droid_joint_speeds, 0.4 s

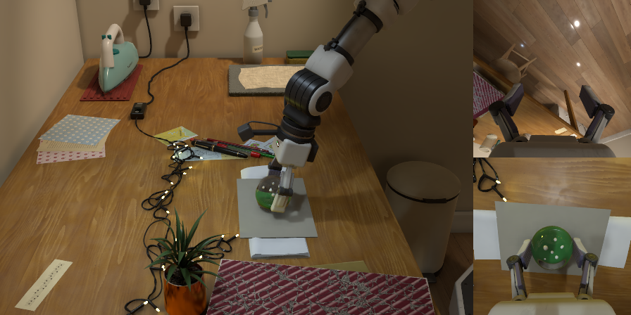R joints 90 14 43 -11 -34 -148, 728 -436 780, 20 -16 -97, -61 -79 0, 69. L joints 122 0 69 0 -53 0, 680 248 1002, 0 0 -100, 0 100 0, 96. Torso joints 699. Camera 1439 154 1366, -63 -61 -48, -70 72 0

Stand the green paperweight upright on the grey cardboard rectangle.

[-0.03, 0.00, -0.03, 0.01, -0.01, -0.01, 0.48, -0.01, 0.00, -0.01, 0.00, -0.01, 0.00, 0.00, 0.000]
